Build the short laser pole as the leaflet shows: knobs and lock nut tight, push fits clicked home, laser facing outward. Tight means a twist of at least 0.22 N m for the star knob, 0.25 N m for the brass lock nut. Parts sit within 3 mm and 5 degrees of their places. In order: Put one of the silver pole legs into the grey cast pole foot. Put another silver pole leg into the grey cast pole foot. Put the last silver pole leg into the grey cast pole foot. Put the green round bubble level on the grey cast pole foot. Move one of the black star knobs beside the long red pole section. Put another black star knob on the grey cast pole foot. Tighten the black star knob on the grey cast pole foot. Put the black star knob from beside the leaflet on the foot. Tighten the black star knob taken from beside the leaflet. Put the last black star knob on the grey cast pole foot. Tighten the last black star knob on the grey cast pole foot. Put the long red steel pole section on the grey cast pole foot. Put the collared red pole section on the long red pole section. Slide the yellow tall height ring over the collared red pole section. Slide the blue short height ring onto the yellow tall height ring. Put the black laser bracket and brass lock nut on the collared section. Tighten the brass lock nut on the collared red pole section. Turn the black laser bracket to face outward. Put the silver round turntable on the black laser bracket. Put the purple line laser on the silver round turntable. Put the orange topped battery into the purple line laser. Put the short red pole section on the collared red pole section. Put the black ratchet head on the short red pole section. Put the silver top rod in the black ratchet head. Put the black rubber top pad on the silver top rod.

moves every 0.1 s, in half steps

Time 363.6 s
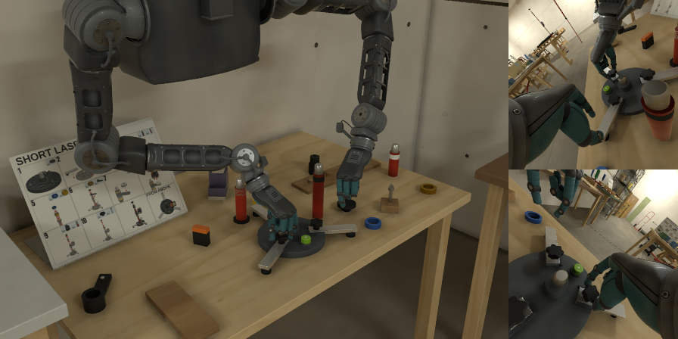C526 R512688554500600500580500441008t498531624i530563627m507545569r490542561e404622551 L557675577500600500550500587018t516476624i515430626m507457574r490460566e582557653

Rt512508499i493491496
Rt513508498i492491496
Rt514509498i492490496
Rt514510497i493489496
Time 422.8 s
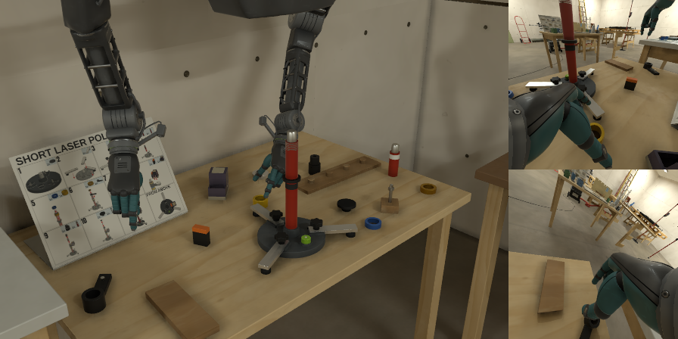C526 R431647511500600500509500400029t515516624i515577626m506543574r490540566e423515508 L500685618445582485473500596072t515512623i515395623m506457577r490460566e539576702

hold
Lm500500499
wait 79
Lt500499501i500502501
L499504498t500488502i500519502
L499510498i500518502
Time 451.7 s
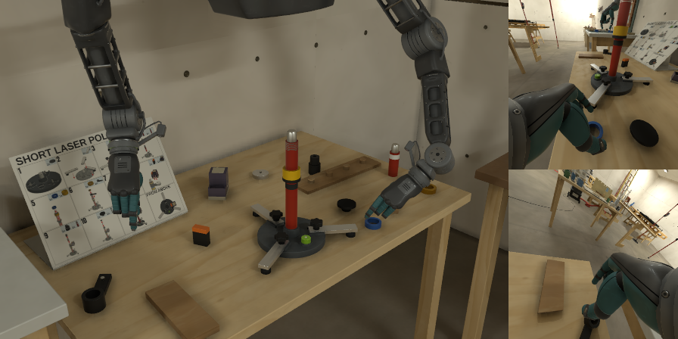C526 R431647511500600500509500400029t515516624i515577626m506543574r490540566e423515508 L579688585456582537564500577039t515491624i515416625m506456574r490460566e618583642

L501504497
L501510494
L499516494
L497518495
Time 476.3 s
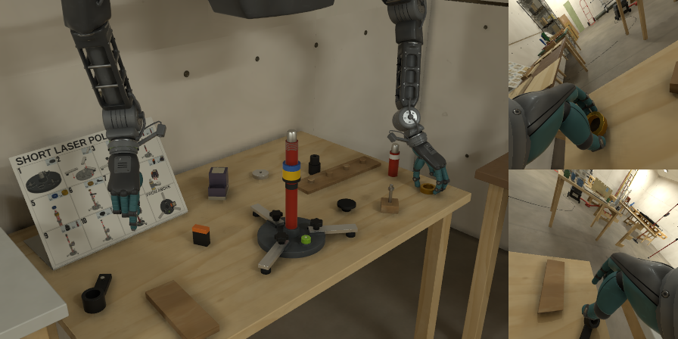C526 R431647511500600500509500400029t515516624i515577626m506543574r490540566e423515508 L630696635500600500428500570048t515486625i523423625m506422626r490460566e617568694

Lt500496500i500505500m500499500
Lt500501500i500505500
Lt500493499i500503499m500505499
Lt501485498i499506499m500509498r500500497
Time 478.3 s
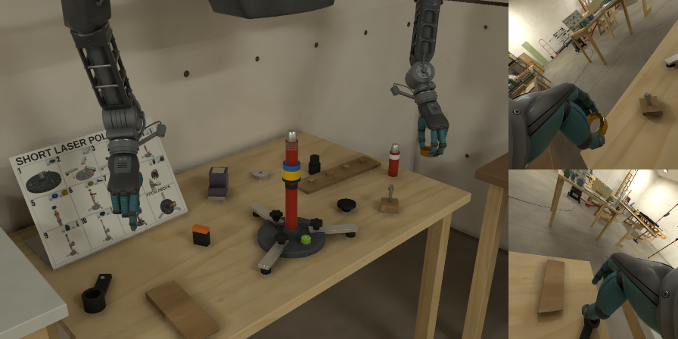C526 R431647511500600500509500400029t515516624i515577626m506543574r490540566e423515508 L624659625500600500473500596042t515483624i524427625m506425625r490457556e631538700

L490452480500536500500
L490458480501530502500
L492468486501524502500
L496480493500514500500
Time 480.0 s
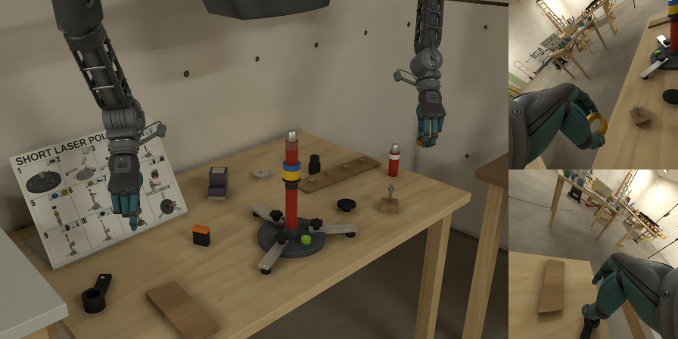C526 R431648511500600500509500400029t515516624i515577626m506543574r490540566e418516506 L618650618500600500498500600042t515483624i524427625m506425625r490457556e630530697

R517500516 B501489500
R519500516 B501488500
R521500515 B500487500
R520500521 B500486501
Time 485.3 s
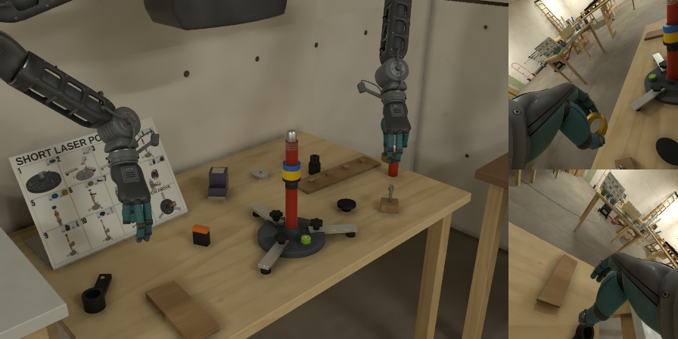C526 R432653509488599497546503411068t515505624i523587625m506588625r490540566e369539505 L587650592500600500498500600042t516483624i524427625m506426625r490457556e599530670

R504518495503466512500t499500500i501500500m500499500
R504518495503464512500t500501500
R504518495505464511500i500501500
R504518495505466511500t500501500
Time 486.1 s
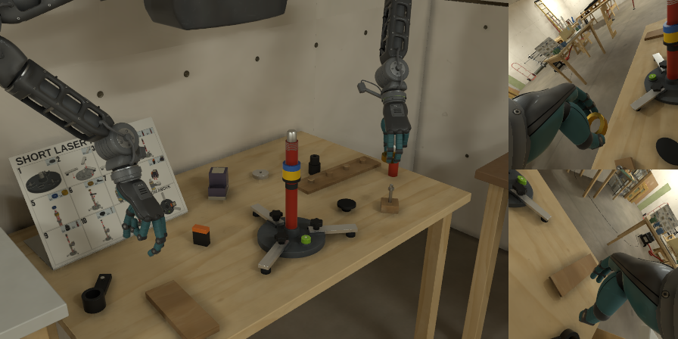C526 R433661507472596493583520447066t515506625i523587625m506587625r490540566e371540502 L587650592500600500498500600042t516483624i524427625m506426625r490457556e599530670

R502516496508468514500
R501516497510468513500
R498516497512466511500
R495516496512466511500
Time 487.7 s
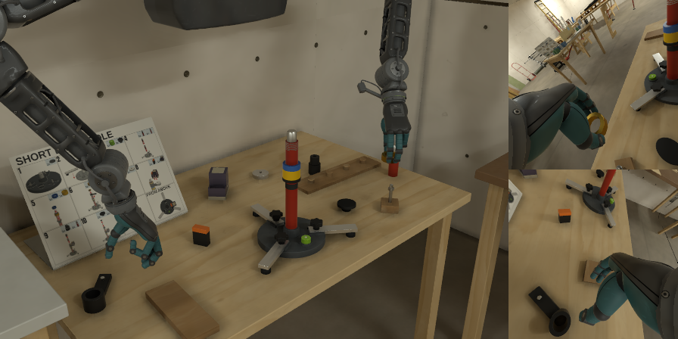C526 R425670505457590493586543527066t515506625i523587625m506587625r490540566e377541494 L587650592500600500498500600042t516483624i524427625m506426625r490457556e599530670

R481510496519468507500
R482510497519466507500
R483510499519466504500
R480510498519468504500
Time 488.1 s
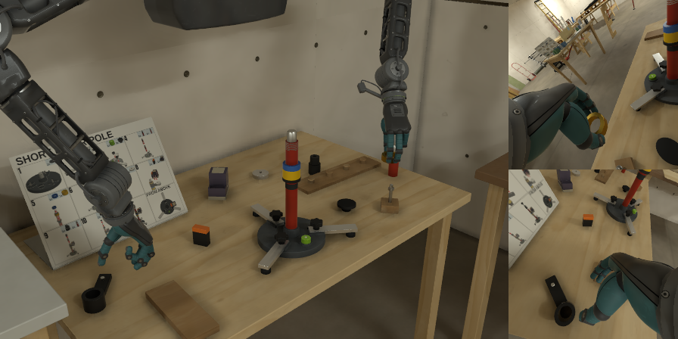C526 R420672505455589495574541553066t515506625i523587625m506587625r490540566e379544493 L587650592500600500498500600042t516483624i524427625m506426625r490457556e599530670

R479510497518468506500
R479512497520468506500
R479512497520468506500
R479512497519468504500
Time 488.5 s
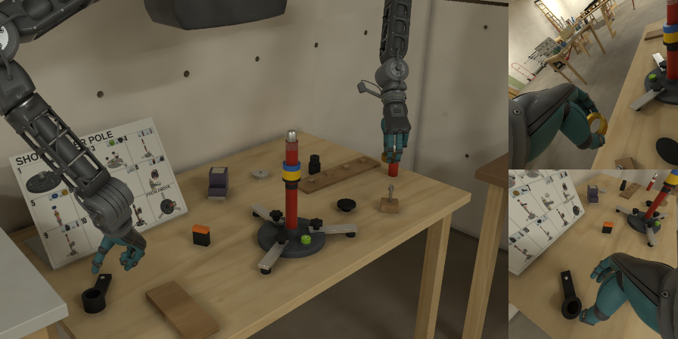C526 R416674504452588497557534575066t515506625i523587625m506587625r490540566e381549493 L587650592500600500498500600042t516483624i524427625m506426625r490457556e599530670

R477512498519468504500
R479512497520468506500
R482512497520468506500
R483512496519468504500
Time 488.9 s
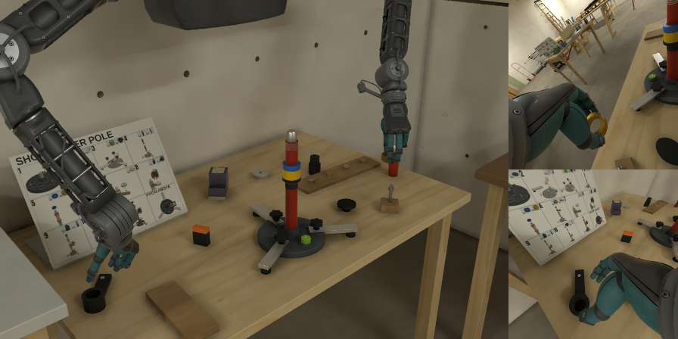C526 R411677503450586498536523591066t515506625i523587625m506587625r490540566e385555493 L587650592500600500498500600042t516483624i524427625m506426625r490457556e599530670

R479512497519468504500
R478512495520468506500
R479510497520470506500
R483510499519472504500
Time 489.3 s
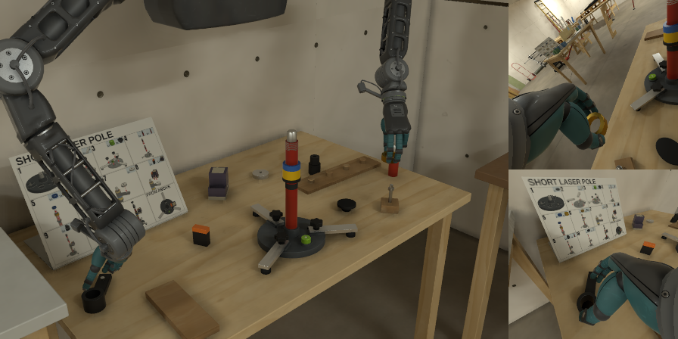C526 R406679503447585499512509599066t515506625i523587625m506587625r490540566e390562493 L587650592500600500498500600042t516483624i524427625m506426625r490457556e599530670

R486508500517476504500
R489506497511482503500
R496504498506492501500
hold
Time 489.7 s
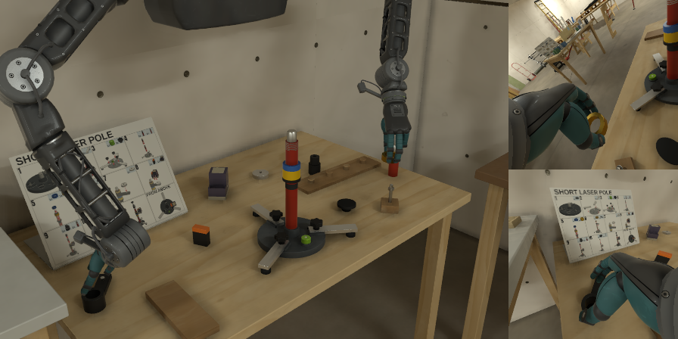C526 R404681502446584500499500600066t515506625i523587625m506587625r490540566e393565494 L587650592500600500498500600042t516483624i524427625m506426625r490457556e599530670

hold
R500500500
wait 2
R500506500
R500514500
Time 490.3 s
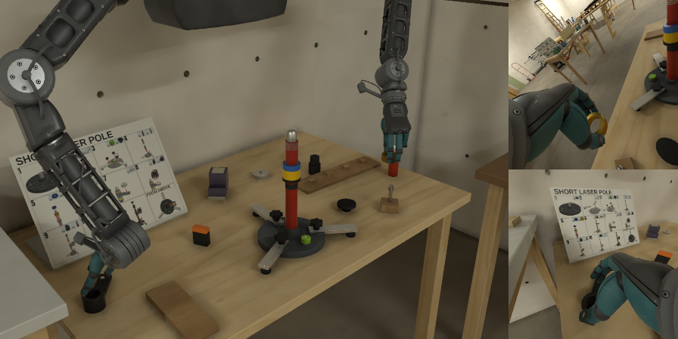C526 R404682502446584500499500600066t515506625i523587625m506587625r490540566e393566494 L587650592500600500498500600042t516483624i524427625m506426625r490457556e599530670

R501520502
R503524501
R502526499
R500528500
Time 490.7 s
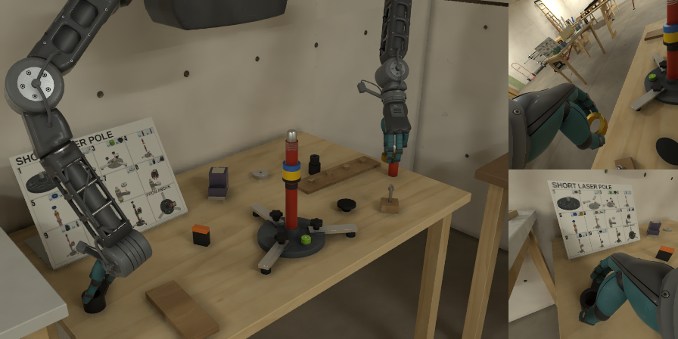C526 R404687502445584500499500600066t515506625i523587625m506587625r490540566e397570495 L587650592500600500498500600042t516483624i524427625m506426625r490457556e599530670

R500528500
R500524500
R502518499
R501514497
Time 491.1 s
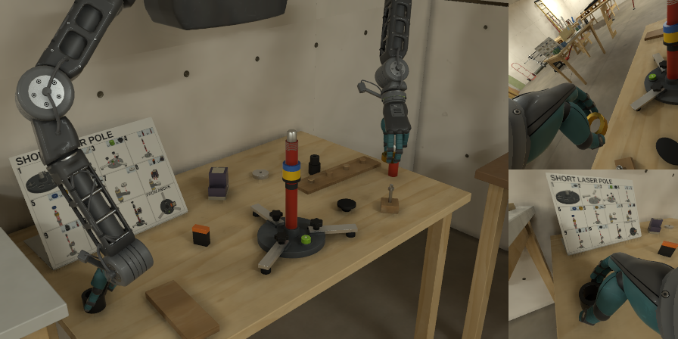C526 R404692502446584500499500600066t515506625i523587625m506587625r490540566e400574497 L587650592500600500498500600042t516483624i524427625m506426625r490457556e599530670

hold
R500502500
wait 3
Rt500504500i500495500m500495500
hold
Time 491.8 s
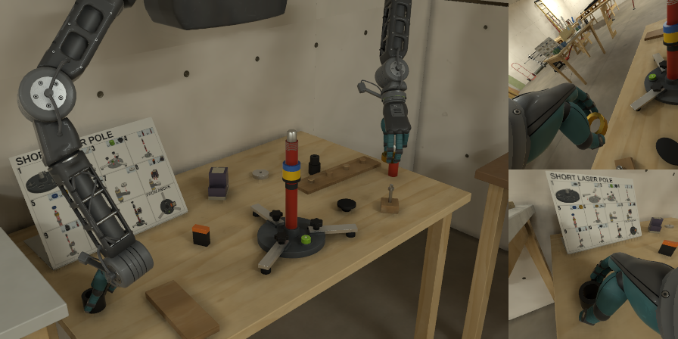C526 R404692502446584500499500600064t515507625i523586625m506586625r490540566e401575497 L587650592500600500498500600042t516483624i524427625m506426625r490457556e599530670

Rt500504500i500495500m500495500
Rt500504500i500495500m500495500
Rt500504500i500495500m500495500
Rt500504500i500495500m500495500
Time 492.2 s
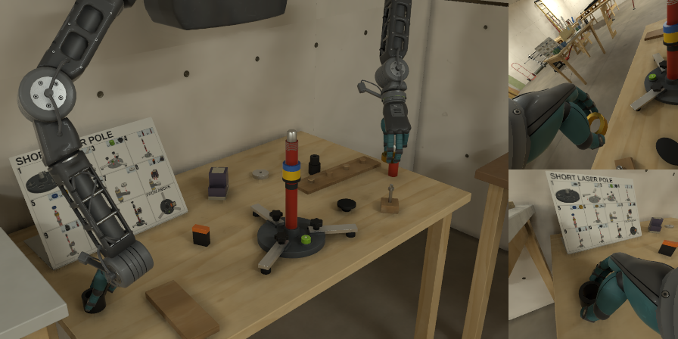C526 R404692502446584500499500600052t515512625i523579625m506579625r490540566e401575497 L587650592500600500498500600042t516483624i524427625m506426625r490457556e599530670

Rt500504500i500495500m500495500
Rt500504500i500495500m500495500
Rt500504500i500495500m500495500
Rt500505499i500498499m500498499
Rt500513498i500496499m500495498r500500498
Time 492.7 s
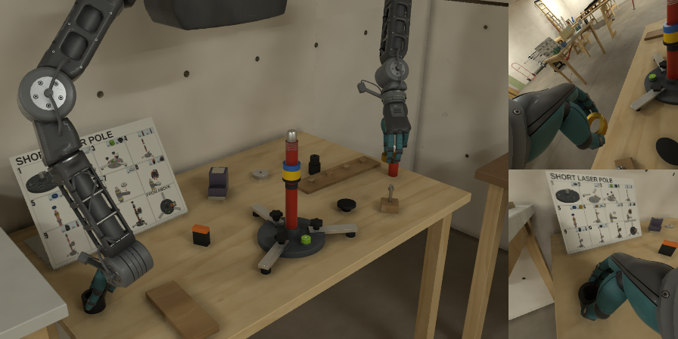C526 R404692502446584500499500600045t515515624i524574625m506575625r490540566e401575497 L587650592500600500498500600042t516483624i524427625m506426625r490457556e599530670

Rt501521496i499492498m499492497r500500497
Ri499491498m499491497r500500497
R500500500t502521496i499489498m500489497r500500497
Rr500500497
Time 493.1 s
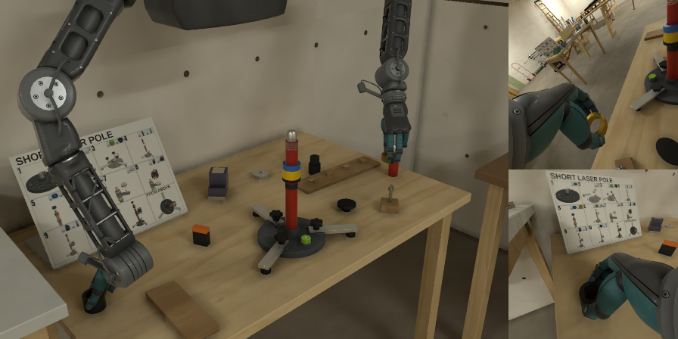C526 R404692502446584500499500600043t515517624i524574625m506575625r490540562e401575497 L587650592500600500498500600042t516483624i524427625m506426625r490457556e599530670

Rr500500497
Rr500501497
R500488500
R500466500r500501497
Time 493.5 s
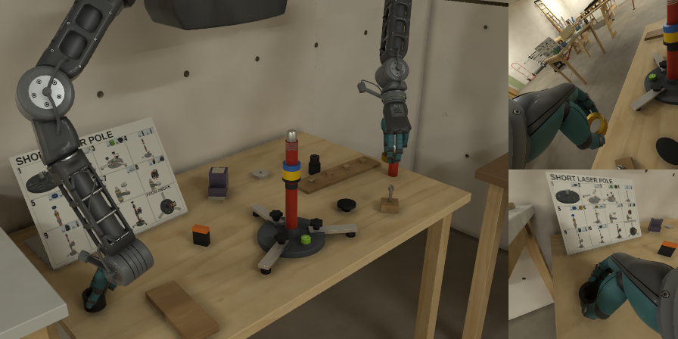C526 R404691502446584500499500600043t515516624i524574625m507575625r490541558e400574497 L588650592500600500498500600042t516483624i524427625m506426625r490457556e599530670

R500442500
R504422502500502500500
R517412508500504500500r500501499
R532414513500508500500
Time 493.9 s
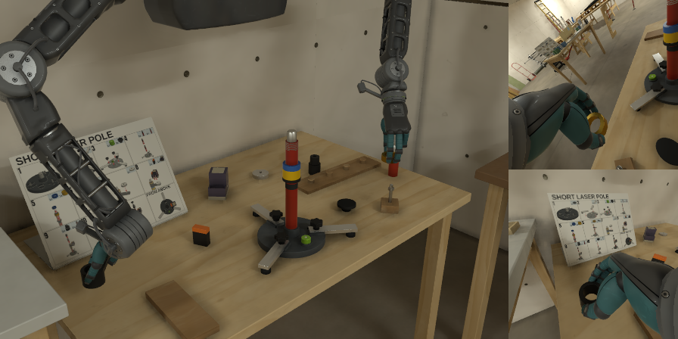C526 R407673504446584500501501600043t515516624i524574625m507575625r490542556e391562493 L587650592500600500498500600042t516483624i524427625m506426625r490457556e599530670

R544420517502512499500
R551426518502516499500
R555428520500516500500
R556428522500516500500
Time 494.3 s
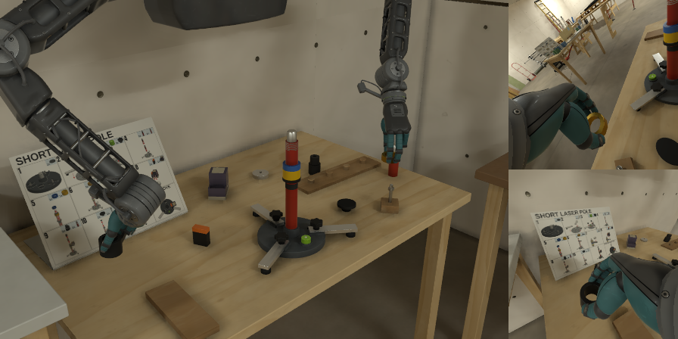C526 R418657508447585506512501599042t515517624i524573625m507575625r490543556e386553491 L587650592500600500498500600042t516483624i524427625m506426625r490457556e599530670

R557428523502516499500
R559428527503516501500
R559428527501516502500
R557430523501516502500
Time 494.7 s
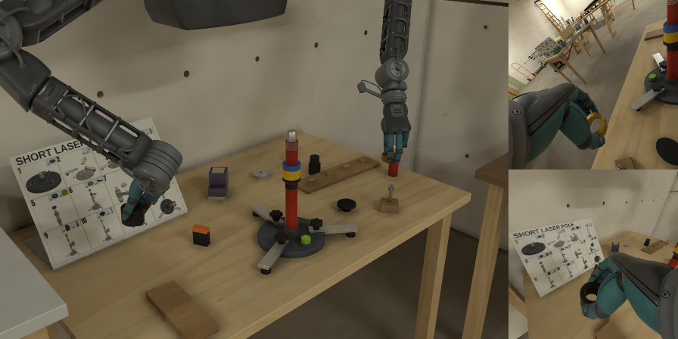C526 R431641514448584512524501597042t515517624i524573625m507575625r490543556e385547489 L588650592500600500498500600042t516483624i524427625m506426625r490457556e599530670

R556430522501516502500
R557428523502516499500
R561430526502516499500
R565436528501518502500e511496488
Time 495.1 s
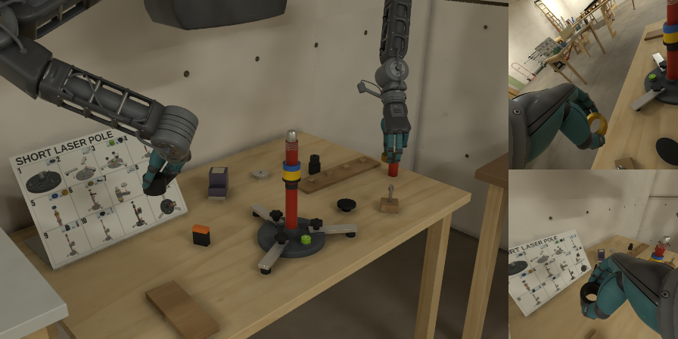C526 R444626520449584519535501594042t515517624i524573625m507575625r490543556e385544487 L587650592500600500498500600042t516483624i524427625m506426625r490457556e599530670

R571446534501518502500
R577458537502520499500
R578464539501520497500
R578468539499520498500
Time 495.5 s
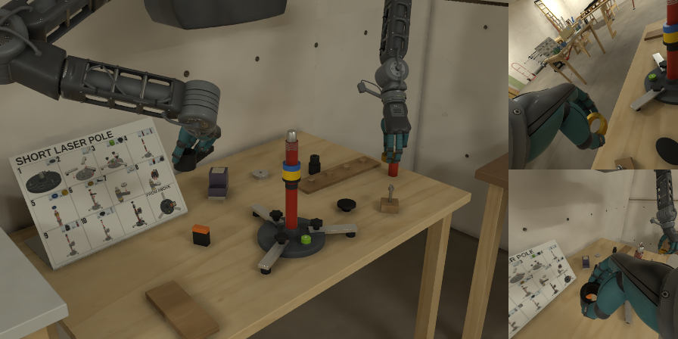C526 R461616528453584526548501587042t515517624i524573625m507575625r490543556e389549485 L587650592500600500498500600042t516483624i524427625m506426625r490457556e599530670

R576468540500522500500
R578468541502522499500
R578468541502520499500
R580468542500520500500
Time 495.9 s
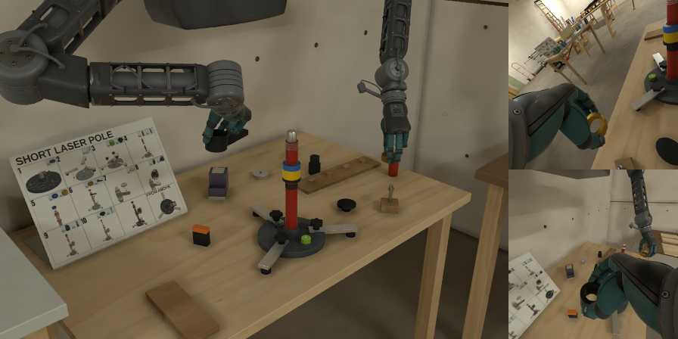C526 R478609537457584533562501579042t515517624i524573625m507575625r490543556e397558485 L587650592500600500498500600042t516483624i524427625m506426625r490457556e599530670

R580474545500520500500
R578484550502520499500
R576494554502518499500
R575500559500518500500
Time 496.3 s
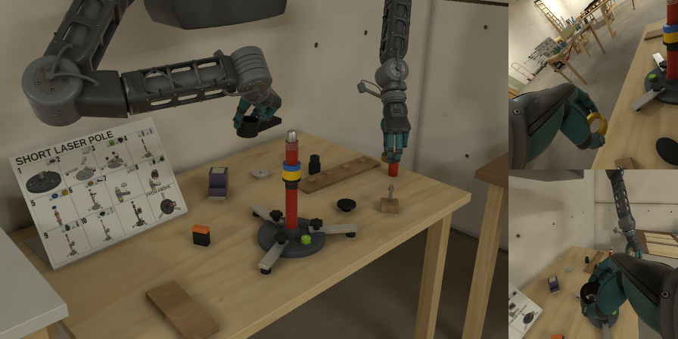C526 R495607549462584539572501569042t515517624i524573625m507575625r490543556e410569486 L587650592500600500498500600042t516483624i524427625m506426625r490457556e599530670

R573504561500518500500
R574504558501516497500
R573506556501516497500
R572512559500516500500
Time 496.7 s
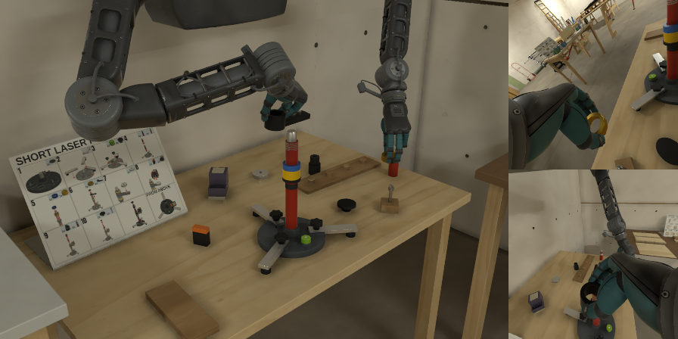C526 R511608562467584544580500560042t515517624i524573625m507575625r490543556e425579491 L587650592500600500498500600042t516483624i524427625m506426625r490457556e599530670

R562516554500512500500
R545514538499508498500t503520496r500501500
R525510522
R510504508502502499500
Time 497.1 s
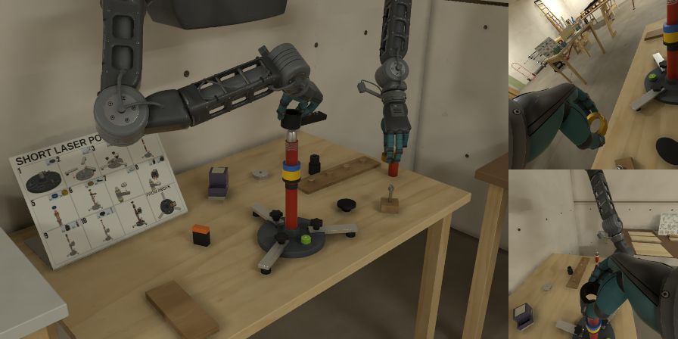C526 R520611570469584545583501556042t517517624i524573625m507574625r490543556e435585496 L587650592500600500498500600042t516483624i524427625m506426625r490457556e599530670

R501500502502502499500
hold
hold
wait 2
Rt500520496
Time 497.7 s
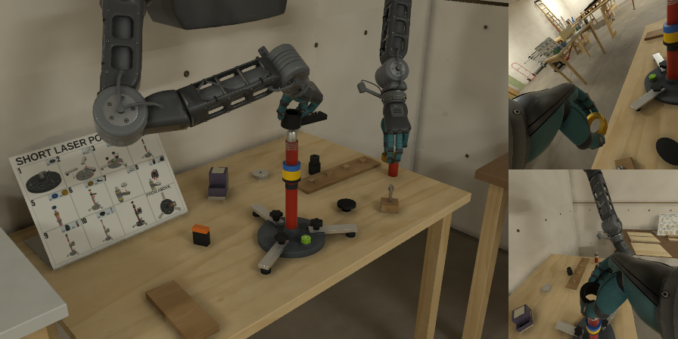C526 R520611570470584545583500555042t517517624i524573625m507574625r490543556e434585496 L587650592500600500498500600042t516483624i524427625m506426625r490457556e599530670

hold
hold
R500500500496500498500
R500500500492500495500
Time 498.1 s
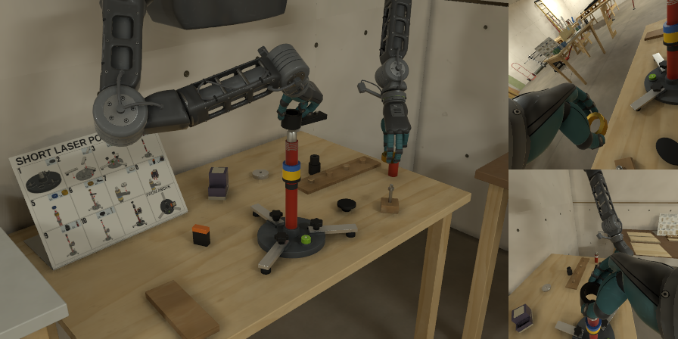C526 R520611570470584545583500555042t516517624i524573625m507574625r490543556e434585496 L587650592500600500498500600042t516483624i524427625m506426625r490457556e599530670

R500498500489500493500
R500498500488500491500
R500502500491500494500
R500506500496500498500
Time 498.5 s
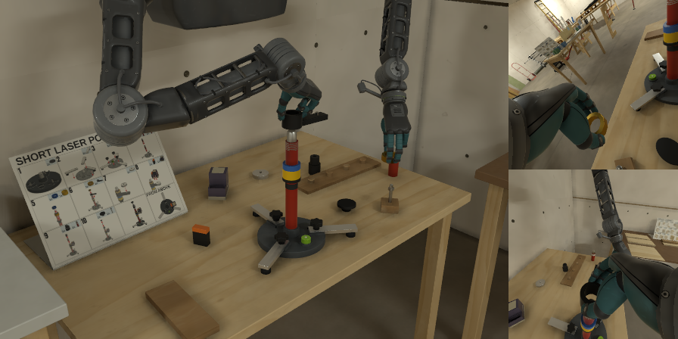C526 R520611570475589538583500555042t516517624i524573625m507574625r490543556e434584496 L587650592500600500498500600042t516483624i524427625m506426625r490457556e599530670

R500508500
R500510500
R500510500
R500510500
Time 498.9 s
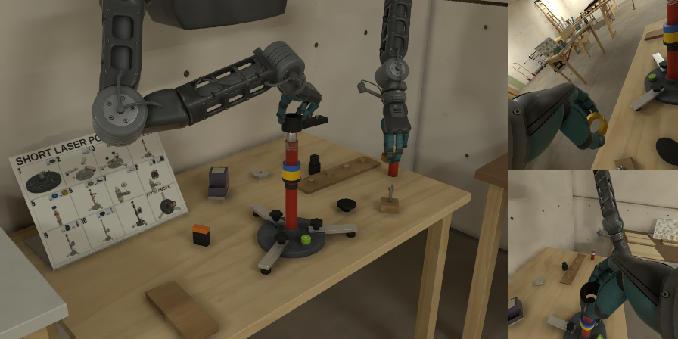C526 R520613570475589537583500555042t516517624i524573625m507574625r490543556e434585496 L587650592500600500498500600042t516483624i524427625m506426625r490457556e599530670

R502510499
R502512499
R500512500
R500510500
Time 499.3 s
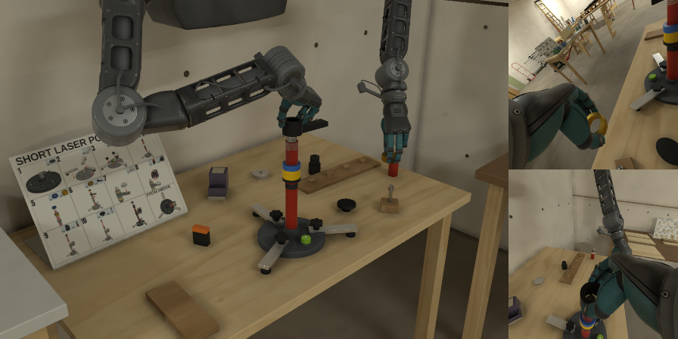C526 R520616569475589537583500555042t516517624i524573625m507574625r490543556e433585497 L587650592500600500498500600042t516483624i524427625m506426625r490457556e599530670

R500510500
R500510500
R498510501
R500508500
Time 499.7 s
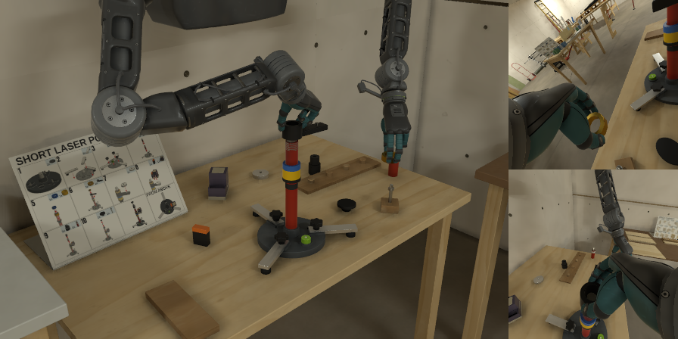C526 R520618569475589537583500555042t516517624i524573625m507574625r490543556e433585497 L587650592500600500498500600042t516483624i524427625m506426625r490457556e599530670

R500506500
R500504500 Lt502479496i498511498
R500504500
hold
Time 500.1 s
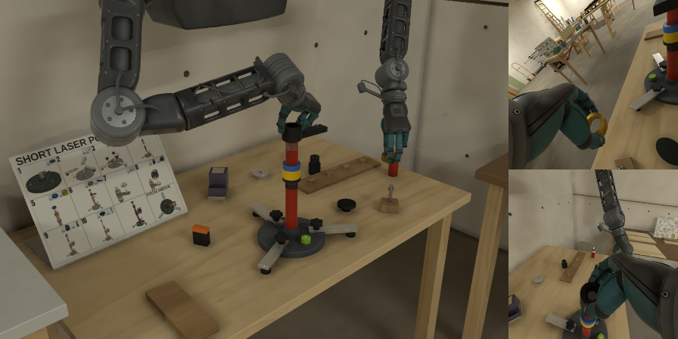C526 R520619570475589537583500555042t516517624i524573625m507574625r490543556e432585497 L587650592500600500498500600042t516483624i523427625m506426625r490457556e599530670

Rt500520496
hold
hold
hold
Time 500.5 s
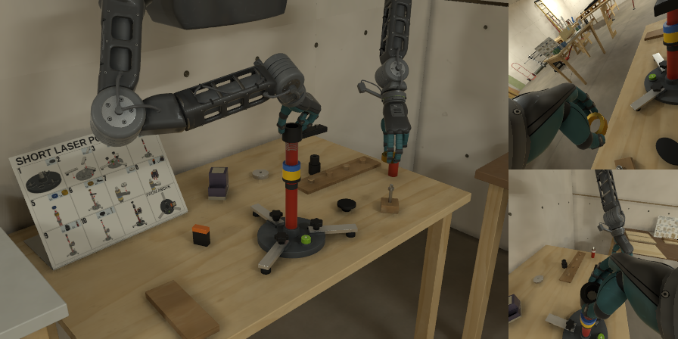C526 R520619569475589537583500555042t515517624i524573625m507575625r490543556e432586497 L587650592500600500498500600042t516483624i523427625m506426625r490457556e599530670

R502500499
R502502499
R500504500
R498504501
R498504501
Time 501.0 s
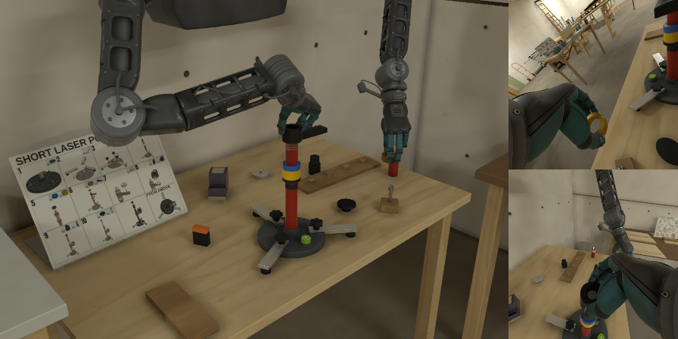C526 R520620570475589537583500555042t515517624i524573625m507575625r490543556e432586497 L587650592500600500498500600042t516483624i523427625m506426625r490457556e599530670

R500506500
R502506499
R500508500
R500510500
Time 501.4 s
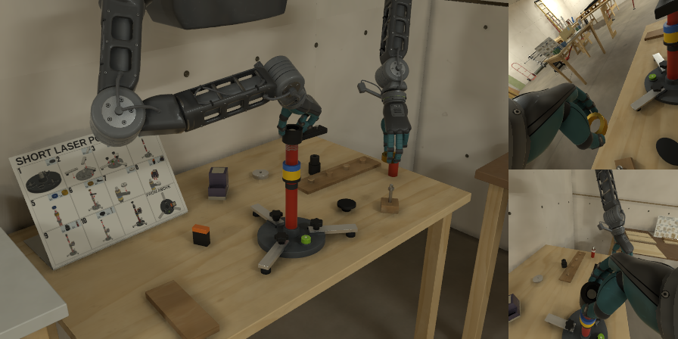C526 R520621569475589537583500555042t515517624i524572625m507575625r490543556e432586498 L587650592500600500498500600042t516483624i523427625m506426625r490457556e599530670

R500498500
hold
hold
hold
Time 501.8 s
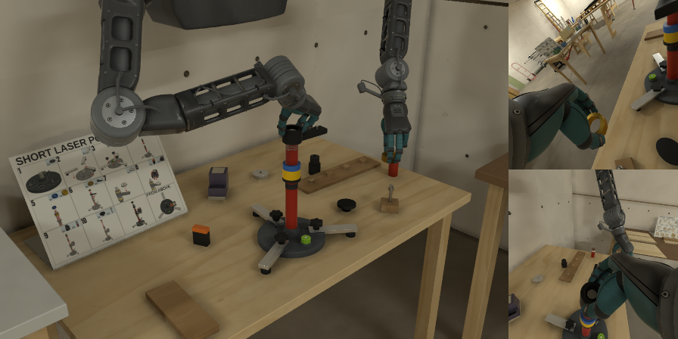C526 R520621569475589537583500555042t515517624i524573625m507575625r490543556e432586497 L587650592500600500498500600042t516483624i523427625m506426625r490457556e599530670

hold
hold
R498500501
R499498503496500498500
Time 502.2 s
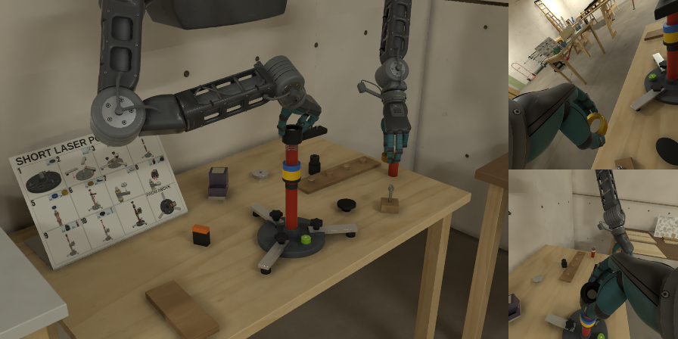C526 R520621570475589537583500555042t515517624i524573625m507575625r490543556e432586498 L587650592500600500498500600042t516483624i523427625m506426625r490457556e599530670

R498498504493500497500
R499500503
R500504500
R500504500 Lt500479496
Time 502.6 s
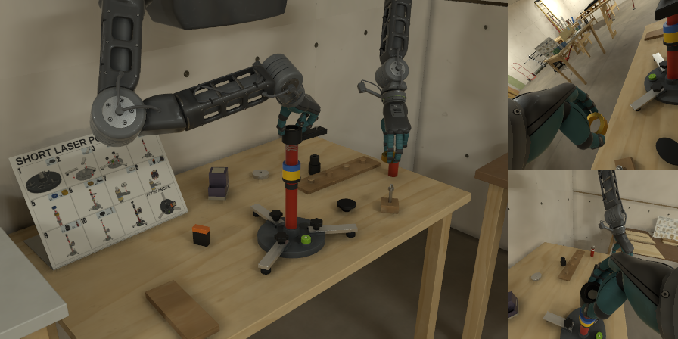C526 R520621570476591535583501555042t515517624i524573625m507575625r490543556e432586498 L587650592500600500498500600042t516483624i523427625m506426625r490457556e599530670

R500504500
R500506500
R500506500
R498506501
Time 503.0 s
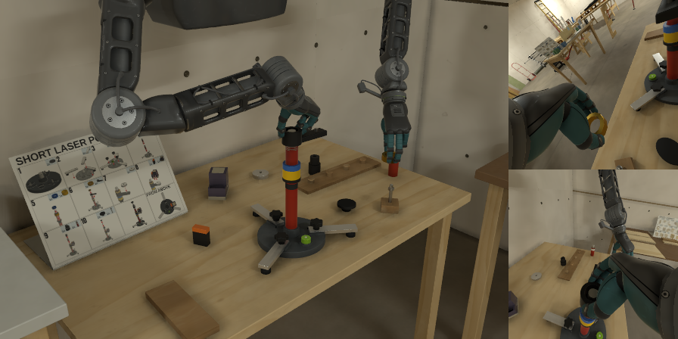C526 R520622570476591535583501555042t515517624i524573625m507575625r490543556e432586498 L587650592500600500498500600042t515483624i523427625m506426625r490457556e599530670

R500508500
R500510500
R500508500
R500508500
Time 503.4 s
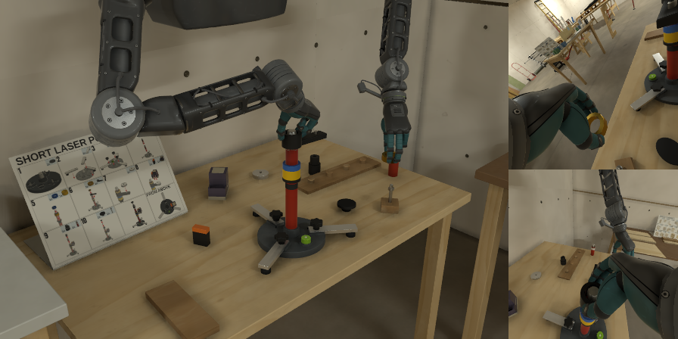C526 R520624570476591535583501555042t515517624i524573625m507575625r490543556e432586498 L587650592500600500498500600042t515483624i523427625m506426625r490457556e599530670

R500510500
R498510501
R500510500
R500510500
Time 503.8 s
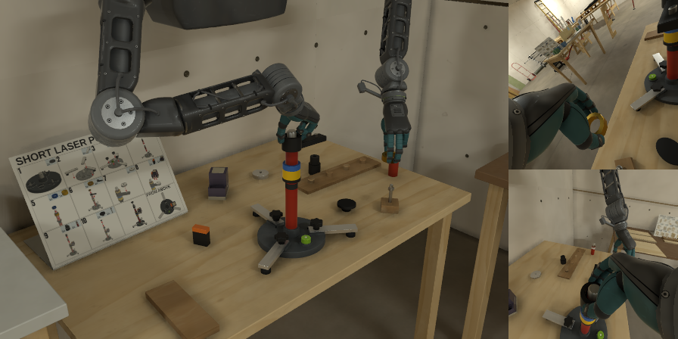C526 R519626570476591535583501555042t515517624i524573625m507575625r490543556e431586499 L587650592500600500498500600042t515483624i523427625m506426625r490457556e599530670

R500510500 Lt503479496m500510498
R500508500
R500508500t502520496
R500510500
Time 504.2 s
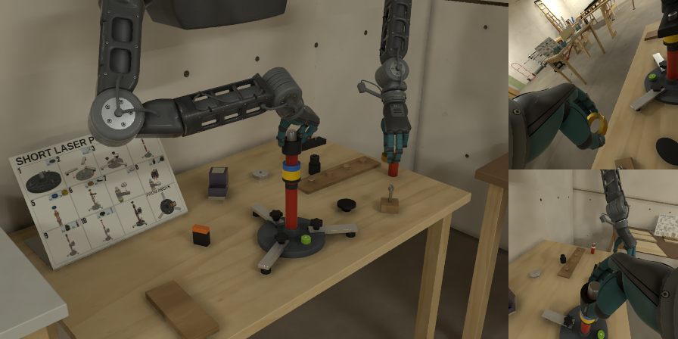C526 R519628570476591535583501555042t515517624i524573625m507575625r490543556e431587499 L587650592500600500498500600042t516483624i523427625m506426626r490457556e599530670

R500510500
R500510500
R500510500
R500510500
